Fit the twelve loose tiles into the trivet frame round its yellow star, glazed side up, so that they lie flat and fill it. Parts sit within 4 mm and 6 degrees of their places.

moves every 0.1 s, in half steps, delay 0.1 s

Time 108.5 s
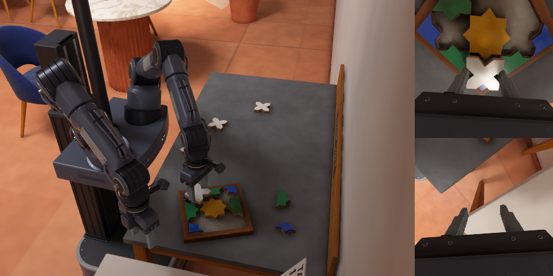C537 R449730438500600500571500430060e402629485 L485747496500600500439500421055e464653563

L501514502
L501508502
L499502503
L499500503
hold
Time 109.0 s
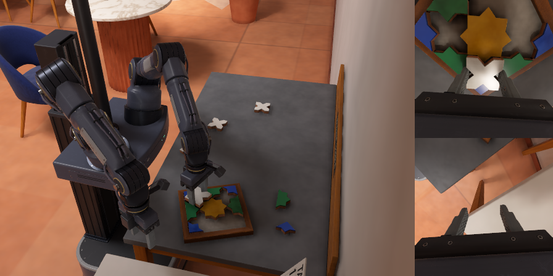C537 R449730438500600500571500430060e402630485 L485750496500600500439500421055e464655563

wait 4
L500496504
hold
L499498503
hold
hold
L499500503
L497502503
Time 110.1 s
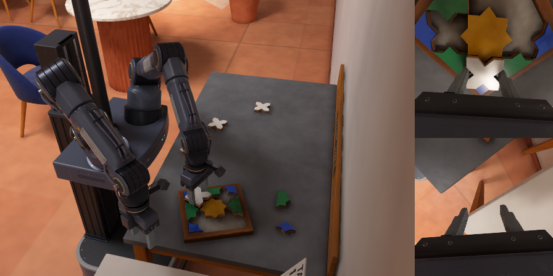C537 R449730438500600501571500430060e402630485 L485750496500600500439500421055e464654563

L498504505
L499504503
L499502503
L499500503
hold
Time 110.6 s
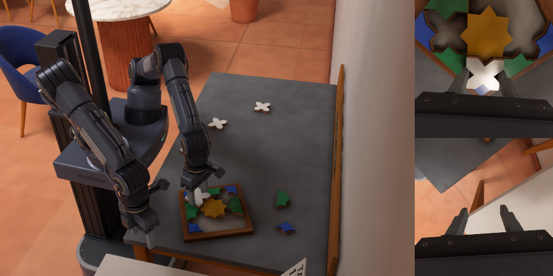C537 R449730438500600500571500430060e402630485 L484752496500600500439500421055e464655562

L499498503
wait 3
L499500503
hold
L499502503
hold
L499500503
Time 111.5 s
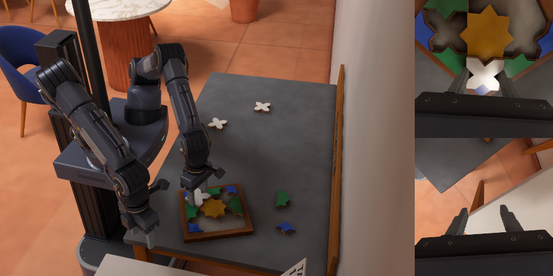C537 R449730438500600500571500430060e402630485 L484752497500600500439500421055e464655562

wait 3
L499500503
L499500503499498498500
L501500502
L501500502500500500500
hold
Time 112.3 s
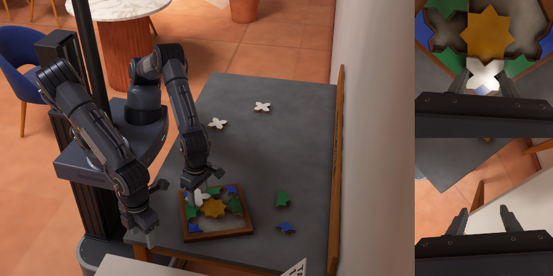C537 R449730438500600500571500430060e402629485 L485753497500600500439500421055e464655562

hold
L499498503
hold
hold
hold
hold
L499498503500500500514
L499498503500500500511
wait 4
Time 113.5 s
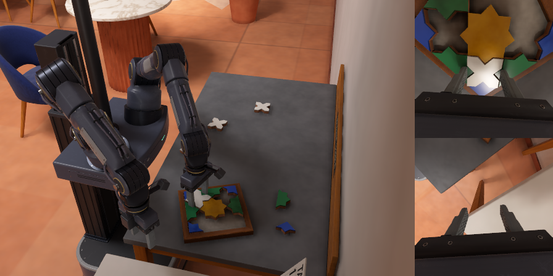C537 R449730438500600500571500430060e402630485 L485752497500600500439500421066e464655562

hold
hold
L499494503
L499486503
L499478503
L499474503500500500510
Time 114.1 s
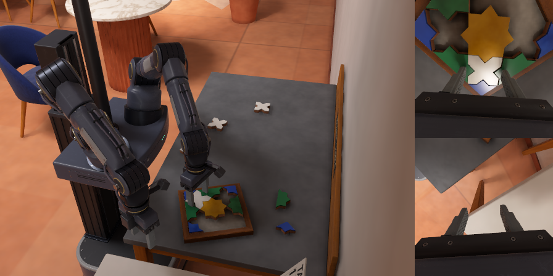C537 R449730438500600501571500430060e402630485 L485751497500600500439500421066e464655562

L500476506
L504482509
L508488521500498500500
L511490530500496500500
L517490540500494500500
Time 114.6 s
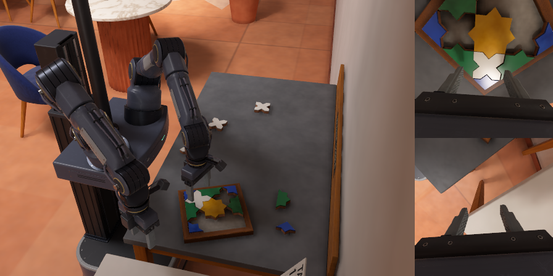C537 R449730438500600501571500430060e402630485 L486746499500600500440500420076e464651565

L522490547499494498500
L529492560500494500500
L532492567500494500500
L536492578500492500500
L537492587500492500500
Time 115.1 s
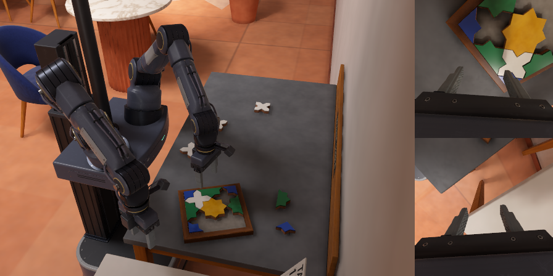C537 R449730438500600501571500430060e402630485 L494744516500600500445500416076e468642577

L542492593500494500500
L545494596500494500500
L545496596500492500500
L546498598500492500500
L545496596500494500500
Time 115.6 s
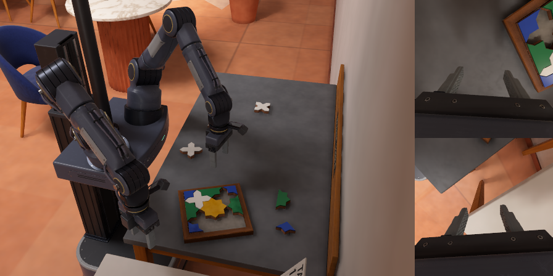C537 R449730438500600501571500430060e402630485 L506743541500600499451499413076e473635593

L544496594502494499500
L545498596502492499500
L542500595500492500500
L544498593500494500500
L545498596500494500500
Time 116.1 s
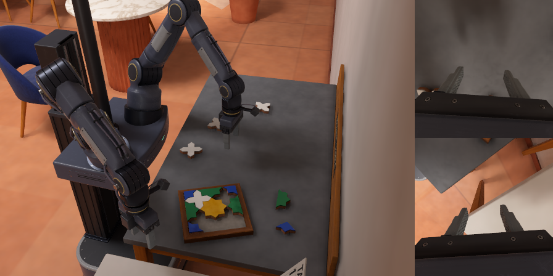C537 R449730438500600501571500430060e402630485 L517743563500600499456500410076e476632605

L546500594500494500500
L547500596500492500500
L544500593500492500500
L544502594500492500500
L542504595502494499500
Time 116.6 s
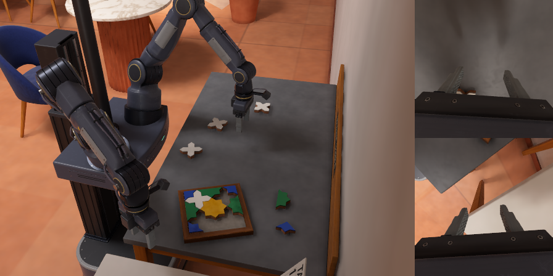C537 R449730438500600501571500430060e402630485 L529743588500600499462499408076e480632618

L543504597502494499500
L544506594500492500500
L544506593500492500500
L544504593500494500500
L541502587500494500500
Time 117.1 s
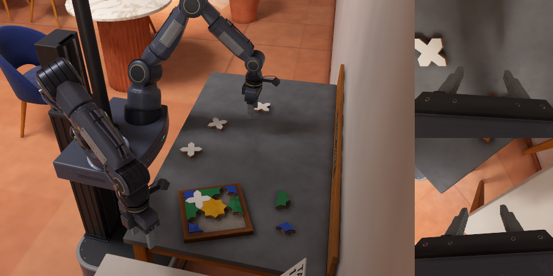C537 R449730438500600500571500430060e402630485 L541745613500600500468500405076e484634629

L537502582499492498500
L533504575502492499500
L526504563502494499500
L524506551500494500500
L517504540
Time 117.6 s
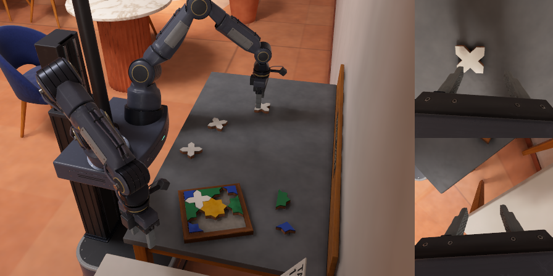C537 R449730438500600500571500430060e402630485 L550746632500600500473500404076e488639636

L515504533500496500500
L510504522
L505508513
L502512506
L499516503
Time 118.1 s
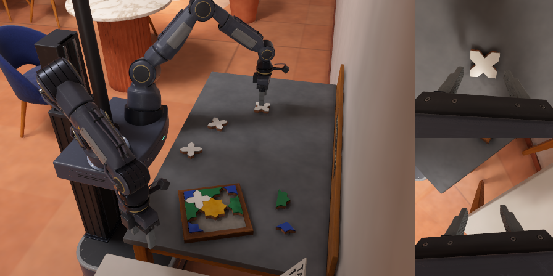C537 R449730438500600500571500430060e402630485 L553748639499600500476499403076e491642639

L498514501499498498500
L498510501
hold
hold
hold
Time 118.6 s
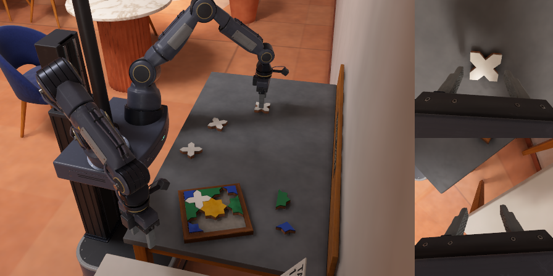C537 R449730438500600500571500430060e402630485 L553751639500600499477499403076e492643639

hold
hold
hold
L499498498
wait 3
L498508501e507504489
L498518501502502499500e511508489
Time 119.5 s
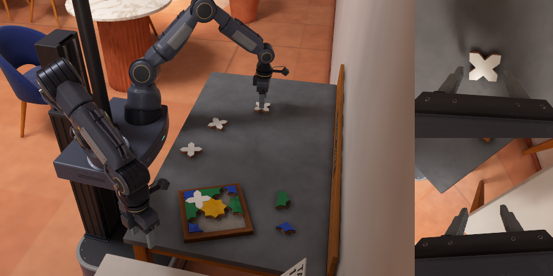C537 R449730438500600500571500430060e402630485 L553751638500600499477499403076e492643638

L496524501e512512493
L496524501
L496522501
L498516501
L500510500
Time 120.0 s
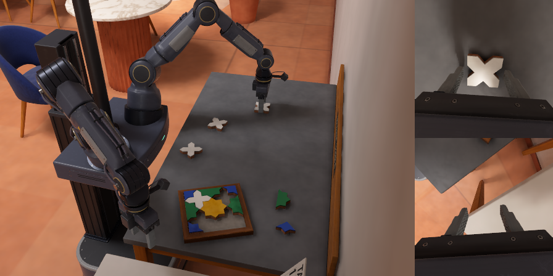C537 R449730438500600500571500430060e402630485 L553757638500600500476500403076e495646637

L500506500
hold
hold
L498498501501500502468
hold
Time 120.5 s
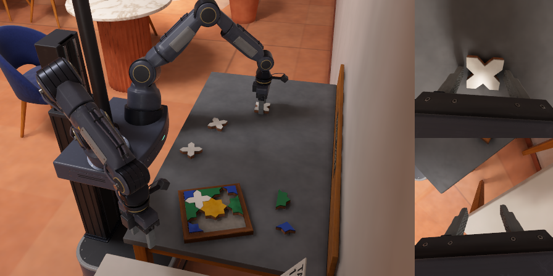C537 R449730438500600500571500430060e402630485 L553758638500600500476500403076e495647637

L498498501500500500500
L499498503
hold
hold
hold
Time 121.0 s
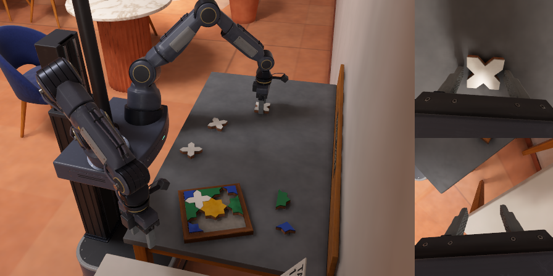C537 R449730438500600500571500430060e402630485 L553758638500600500476500403076e495647637

hold
hold
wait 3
L498492501
L498482501
L498470501
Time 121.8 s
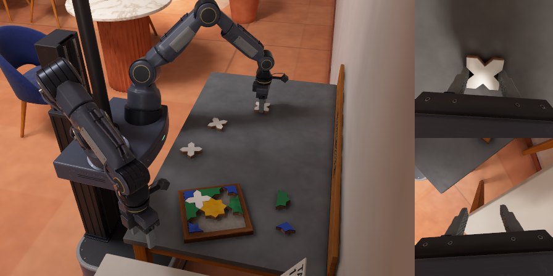C537 R449730438500600500571500430060e402630485 L553758638500600500476500403055e495646637

L498464501
L499470496
L496482491
L494488483499502498500
L491488476499504498500
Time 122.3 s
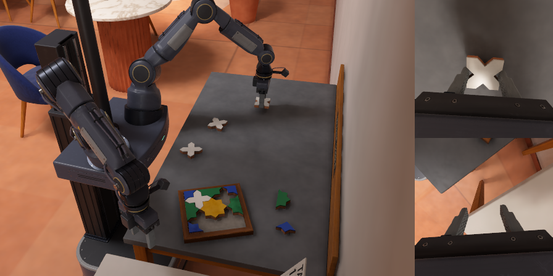C537 R449730438500600500571500430060e402630485 L553751637500600500476500403055e492642637

L485488465498506501500
L482488453498506501500
L479490444500506500500
L477490434500506500500
L472490425500506500500
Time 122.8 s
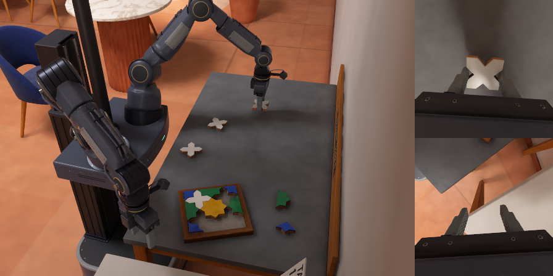C537 R449730438500600500571500430060e402630485 L549748627500600500471500404055e489640634

L469490418500508500500
L469492413500508500500
L468492409498506501500
L467492412498506501500
L467492412500508500500
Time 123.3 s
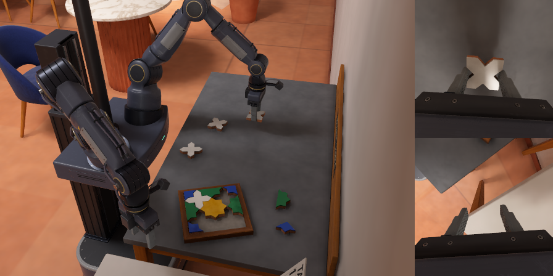C537 R449730438500600500571500430060e402630485 L541746602500600500465500406055e485636622

L469492411500508500500
L469494411500506500500
L468494409500506500500
L468494409500508500500
L471496411498508501500
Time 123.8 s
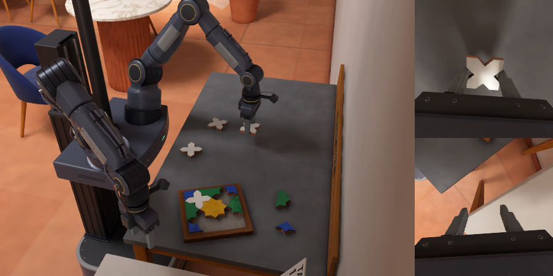C537 R449730438500600500571500430060e402630485 L534745580500600500459500409055e483635613

L469498411498506501500
L468498409500506500500
L469498411500506500500
L469500411497506499500
L469500411497508499500
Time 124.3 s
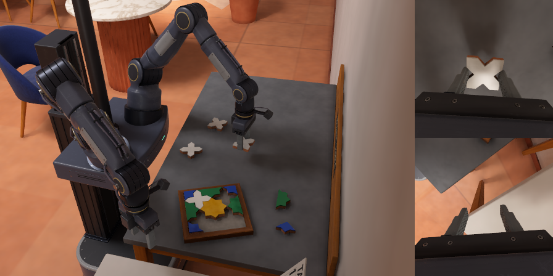C537 R449730438500600500571500430060e402630485 L526744556500600500454500411055e482638599

L468500409500508500500
L469500413500506500500
L469500411498506501500
L469500413498508501500
L469500413499508498500
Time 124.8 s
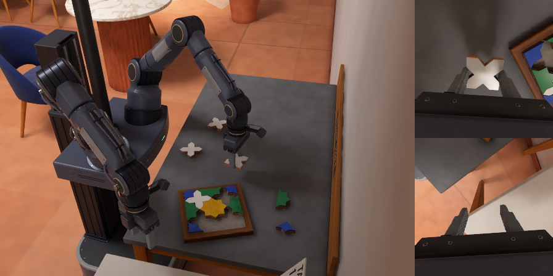C537 R449730438500600500571500430060e402630485 L517745529500600500448499415055e478645582

L470500420499506498500
L472500425500506500500
L475502435500506500500
L479502444498506501500
L482502451497506499500
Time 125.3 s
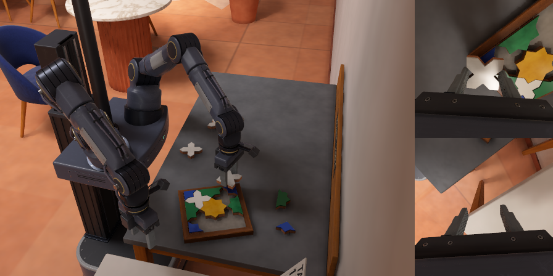C537 R449730438500600500571500430060e402630485 L510746508500600500443500418055e475654570

L486504463499506498500
L489504472500504500500
L493502481
L496504489498502501500
L497510497
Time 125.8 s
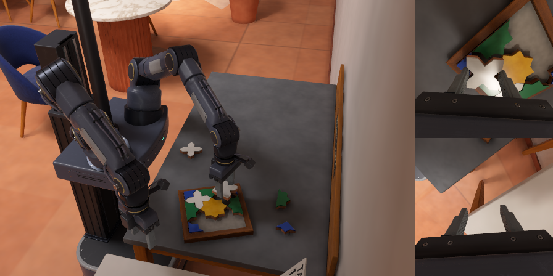C537 R449730438500600500571500430060e402630485 L507747500500600500440500420055e474659565

L498514501
L499512503
L499508503
hold
hold
